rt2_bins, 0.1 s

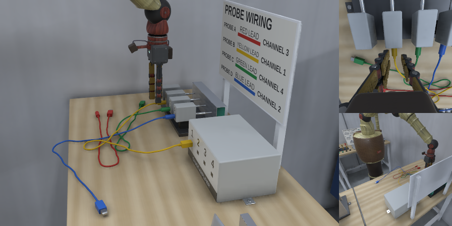R 795 135 84, -2 1 -100, -22 -98 0, 27. Camera 324 -892 515, 41 82 -40, 89 -45 0

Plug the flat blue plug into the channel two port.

0 118 118 132 128 128 124 177
